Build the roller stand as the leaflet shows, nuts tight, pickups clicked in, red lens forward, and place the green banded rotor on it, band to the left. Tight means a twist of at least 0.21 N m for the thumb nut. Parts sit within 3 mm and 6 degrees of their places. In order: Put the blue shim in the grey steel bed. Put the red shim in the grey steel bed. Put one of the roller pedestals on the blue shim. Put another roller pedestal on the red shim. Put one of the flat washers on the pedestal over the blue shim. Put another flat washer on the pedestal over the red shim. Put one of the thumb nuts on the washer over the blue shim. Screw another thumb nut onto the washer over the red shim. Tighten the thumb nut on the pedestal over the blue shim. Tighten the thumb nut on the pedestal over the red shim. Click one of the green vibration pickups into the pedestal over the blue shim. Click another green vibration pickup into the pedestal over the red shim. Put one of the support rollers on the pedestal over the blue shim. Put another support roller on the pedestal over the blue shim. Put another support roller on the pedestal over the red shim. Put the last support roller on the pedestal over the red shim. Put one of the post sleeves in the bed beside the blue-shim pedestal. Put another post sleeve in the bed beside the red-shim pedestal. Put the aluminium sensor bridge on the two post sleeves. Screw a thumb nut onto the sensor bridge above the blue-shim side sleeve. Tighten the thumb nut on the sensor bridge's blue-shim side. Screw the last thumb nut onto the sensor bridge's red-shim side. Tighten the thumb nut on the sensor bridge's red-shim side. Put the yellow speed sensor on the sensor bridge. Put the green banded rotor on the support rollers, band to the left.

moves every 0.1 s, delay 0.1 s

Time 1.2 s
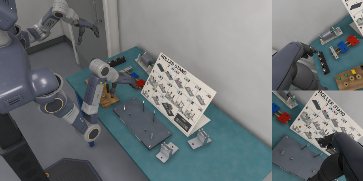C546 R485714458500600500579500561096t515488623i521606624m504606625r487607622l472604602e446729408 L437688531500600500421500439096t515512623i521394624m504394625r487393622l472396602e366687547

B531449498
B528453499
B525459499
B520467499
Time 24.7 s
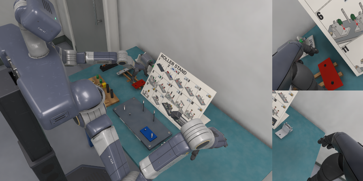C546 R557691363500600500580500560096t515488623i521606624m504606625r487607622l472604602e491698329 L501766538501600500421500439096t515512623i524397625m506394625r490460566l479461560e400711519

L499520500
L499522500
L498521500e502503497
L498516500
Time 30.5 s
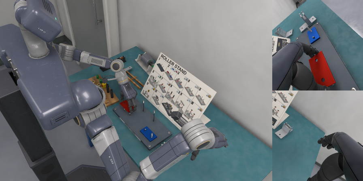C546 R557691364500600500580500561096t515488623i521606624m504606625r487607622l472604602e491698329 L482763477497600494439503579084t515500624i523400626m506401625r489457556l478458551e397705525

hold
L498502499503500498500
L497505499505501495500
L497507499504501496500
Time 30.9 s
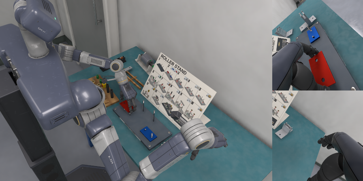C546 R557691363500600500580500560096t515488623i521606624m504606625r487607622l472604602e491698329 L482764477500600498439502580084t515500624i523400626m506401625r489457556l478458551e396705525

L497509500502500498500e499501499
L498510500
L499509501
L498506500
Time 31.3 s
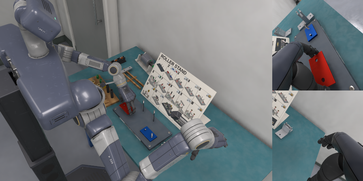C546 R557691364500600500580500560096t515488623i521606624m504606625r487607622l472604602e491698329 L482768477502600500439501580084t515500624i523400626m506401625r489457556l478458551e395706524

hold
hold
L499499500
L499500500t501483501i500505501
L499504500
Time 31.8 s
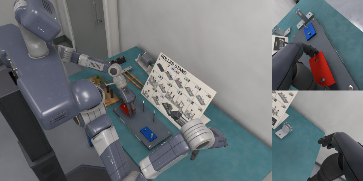C546 R557691363500600500580500560096t515488623i521606624m504606625r487607622l472604602e491698329 L482769477502600500439501580084t514500624i523400626m506401625r489457556l478458551e395707524

L499509500
L498512500
L498511500
L498506500
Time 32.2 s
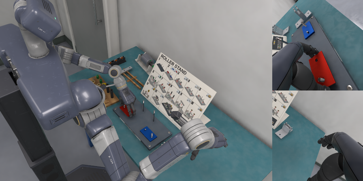C546 R557691364500600500580500560096t515488623i521606624m504606625r487607622l472604602e491698329 L482774477502600500439501580084t515500625i523400626m506401625r489457556l478458551e395709522

L498502500
hold
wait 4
Ri501500500r500492501l500499501
Ri502500500m501500500r500462496l502480507
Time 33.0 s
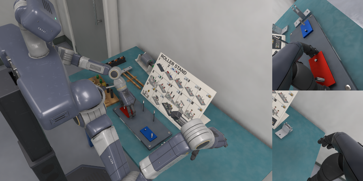C546 R557691364500600500580500560096t515488623i521606624m504606625r488605622l472604602e491698329 L482774477502600500439501579084t515500625i523400626m506401625r489457556l478458551e395709522

Rm502500500r502438471l505448498
Ri502500500r502448450l507438471
Rr503476452l505461452
Rl502488464
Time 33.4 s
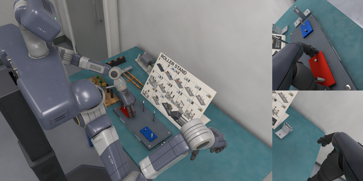C546 R557691364500600500580500560096t515488623i524605624m506606625r490541582l478541588e491698329 L482774477502600500439501579084t515500625i523400626m506401625r489457556l478458551e395709522

Rl500501484
Rr500500498
Rt500508501i500489501m500492500l500501497 Lt501492501i500502501m500505501
Rt500512501i500485501m500488500 Lt499500500i500501500m500501500
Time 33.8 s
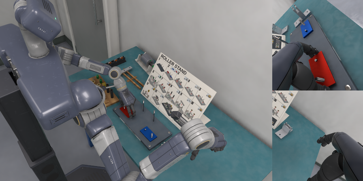C546 R557691364500600500580500560096t515488623i524605625m506606625r490540567l478539561e491698329 L482774477502600500439501579084t515500625i523400626m506401625r489457556l478458551e395709522

Rt500513501i500487500m500488500 Lt500501500i500499500m500499500
Rt500512500i500489500m500488500 Lt500502500i500497499m500497500
Rt500513500i500488500m500488500 Lt500503500i500497499m500496500
Rt500512500i500489500m500488500 Lt501509499i500498499m500494500r500501502l500501501
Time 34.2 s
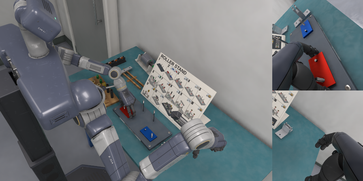C546 R557691363500600500580500560064t515507624i524584626m506587625r490540566l478539560e491698329 L482774477502600500439501580090t514503624i523399626m506398625r489457556l478458551e395709522

Rt500505500i500495500m500494500 Li500496499m500496500r501504504l501502505
Rt500503500i500497500m500495500 Lr500501505l500501503
Rt500503500i500499500m501496500 Lr500501503l501502503
Rt500499500m501500500 Lr500499504l501502503
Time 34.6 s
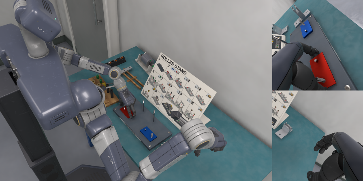C546 R557691363500600500580500560051t515513624i524578625m506580625r490540566l478539560e491698329 L482774477502600500439501580096t515511623i523397625m506394625r490459560l478460555e395709522

Rt500510499i499495499m500495499r500500498l501500499
Rt500502500i499500500m500499500r500500499l501500500 Lr500499503
R500502503t500510499i500496500m500494499r500500499l500500499 L499495501r500500502l500500502
R502507509500501499500t500497500i501502500m500501500r500500501l500500501 L499486501
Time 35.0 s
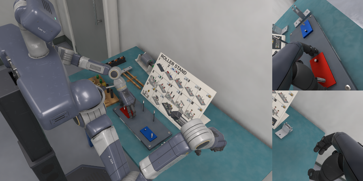C546 R557691364500600500580500560042t515519624i523576625m506576625r490540565l479539559e491698330 L482774477502600500439501580096t515512623i523396625m506394625r490459564l479462558e395709522

R505515518 L495477505500498500500r500501501
R508522526500502500500i500503500 L487471514500493500500r500501501l500499501e481487511
R511528532500503500500 L477468524500489500500
R512530536500504500500 L470469531500485500500
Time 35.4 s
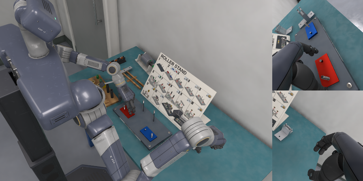C546 R560699372500600500581500558045t515516624i524577625m506577625r490540566l479539560e492704335 L478764481502600500434501575096t515511623i523396625m506394625r490460565l478461559e386704526

R512532537500503500500 L467471534500483500500
R512532536500503499500e502514517 L467471535500483501500
R513532536500504499500e502512517 L468471535499483501500e456483496
R514533536500504499500e504511519 L468471535499483501500e457482493
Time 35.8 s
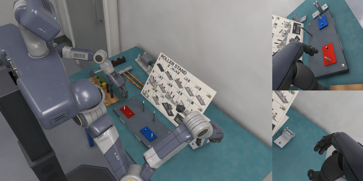C546 R567715390500600500584500554046t515516624i524577625m506577625r490540566l479539560e493710343 L463749498502600500416502554096t515511623i523396625m506394625r490460566l478461560e365698525

R513533536500503499500e505510519 L468472535500483501500e459483489
R513532536500503499500 L468472535500483500500e462484486
R513532536500503500500 L467471535500483500500
R514533536501503500500 L467471535500483501500
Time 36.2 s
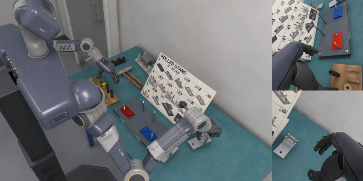C546 R574730406499600499587501550046t515516624i524577625m506577625r490540566l479539560e496713351 L449737514502600501405502530096t515511623i523396625m506394625r490460566l478461560e347691519

R514533536501504499500 L467471534500483501500
R514533536500504499500 L468471534500483500500
R513532534500503499500 L468471535500483500500e478483485
R513530532500503499500 L468471535500483501500e481481488
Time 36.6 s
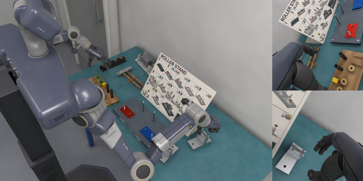C546 R579743420499600500589501546046t515516624i524577625m506577625r490540566l479539560e500715361 L437726527502600501400502508096t515511623i523396625m506394625r490460566l478461560e336685511

R510527525500503499500 L468471535500482501500e484482489
R505522513 L468471534499482500500e486483489
R501515503 L467471534499483500500
L467471534500483501500e495495494
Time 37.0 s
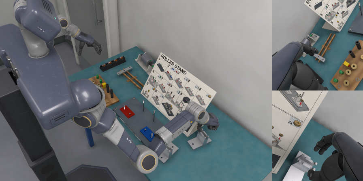C546 R583754429500600499590500543046t515516624i524577625m506577625r490540566l479539560e502715366 L424713543501600500402501481096t515511623i523396625m506394625r490460566l478461560e329678505

L468471534500483501500e500505498
L469471534500483500500e501502501
L469472534500483500500e504502505
L470473533500484501500e508506509
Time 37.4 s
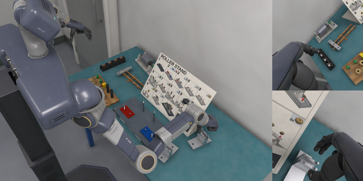C546 R583755429500600500590500543046t515516624i524577625m506577625r490540566l479539560e501715366 L410700558501600500410501456096t515511623i523396625m506394625r490460566l478461560e329679505

L474477527500486501500e511508512
L481483520500490501500e510507511
L489490511501494501500e507504508
R500500499 L495495504e504503504
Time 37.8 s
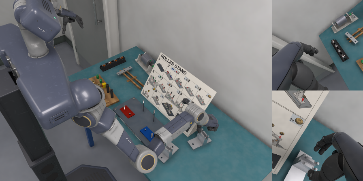C546 R583755429500600500590500543046t515516624i524577625m506577625r490540566l479539560e501715366 L400692570500600500420500440096t515511623i523396625m506394625r490460566l478461560e333682509

Le501501501
L500499498500500500500
hold
hold
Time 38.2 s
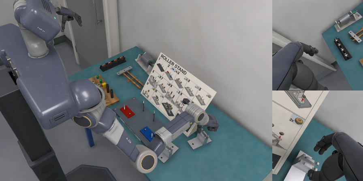C546 R583755429500600500590500543046t515516624i524577625m506577625r490540566l479539560e501715366 L399691570500600500420500439096t515511623i523396625m506394625r490460566l478461560e333682509

hold
hold
R500499498 L500500498
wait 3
R500506498
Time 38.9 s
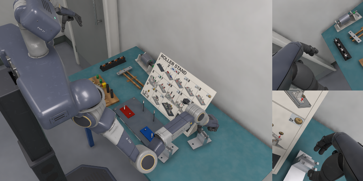C546 R583755429500600500590500543046t515516624i524577625m506577625r490540566l479539560e501715366 L400691570500600500420500439096t515511623i523396625m506394625r490460566l478461560e333682509

R501512498501500500500
R500518499
R500520499
R499519499
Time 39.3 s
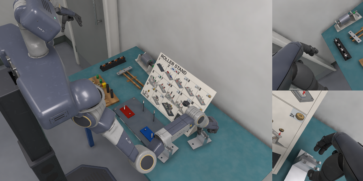C546 R584762429500600500590500543046t515516624i524577625m506577625r490540566l479539560e500717367 L400691570500600500420500439096t515511623i523396625m506394625r490460566l478461560e333682509

R499514499
R500508499
hold
hold
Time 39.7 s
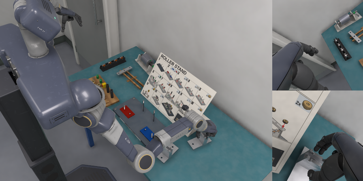C546 R584766429500600500590500543046t515516624i524577625m506577625r490540566l479539560e499717368 L400691570500600500420500439096t515511623i523396625m506394625r490460566l478461560e333682509

hold
Rt500506500i500495500m500496500
hold
Ri500495500m500496500
Rt500504500i500496500m500496500
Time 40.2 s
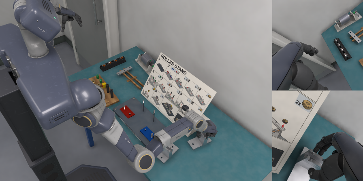C546 R584766429500600500590500543036t515522624i524572625m506573625r490540566l479539560e499717368 L400691570500600500420500439096t515511623i523396625m506394625r490460566l478461560e333682509

Ri500496500m500496500
Rt500503500i500496500m500496500
Rt500503500i500496500m500496500
Rt500503500i500496500m500496500
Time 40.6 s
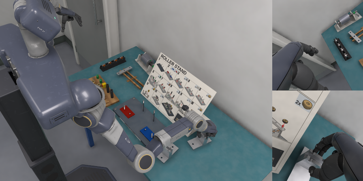C546 R584766429500600500590500543027t515525624i524567625m506567625r490540566l479539560e499717368 L400691570500600500420500439096t515511623i523396625m506394625r490460566l478461560e333682509

Rt500504500i500496500m500496500
Rt500504500i500495500m500496500
Rt500504500i500501500m500501500
Rt500504499i499497499m500498499r500500499l500500499
Rt501514496i499493498m500494498r500500497l500500498
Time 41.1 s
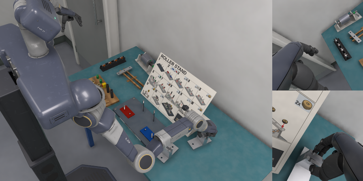C546 R584766429500600500590500543022t515528624i524565625m506566625r490540566l479539559e499717368 L400691570500600500420500439096t515511623i523396625m506394625r490460566l478461560e333682509

Rt502522492i498487496m499488495l501500497
Rt502523492i498487496r500500497
R499499499t502524492i498486496m499488496r500500497l501500498
Rt502523492m500488496r500500497l500500498
Rr500500497l500500498
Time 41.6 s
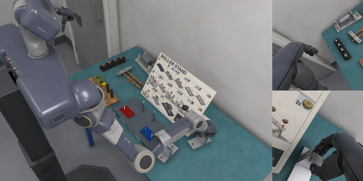C546 R584766429500600500590500543019t515530624i523564625m506564625r490540561l479540556e499717368 L400691570500600500420500439096t515511623i523396625m506394625r490460566l478461560e333682509

Rr500500497l500500498
hold
R499496499r500501497l500501498
R499489499e505495497
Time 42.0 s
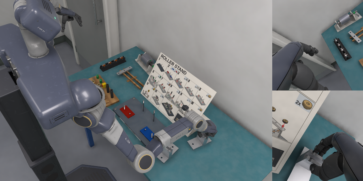C546 R584766429500600500590500543019t515529624i523564626m507564625r490540559l479540554e499718368 L400691570500600500420500439096t515511623i523396625m506394625r490460566l478461560e333682509

R500482499
R500479499t503524491r499501499l500501498
R500482499
hold
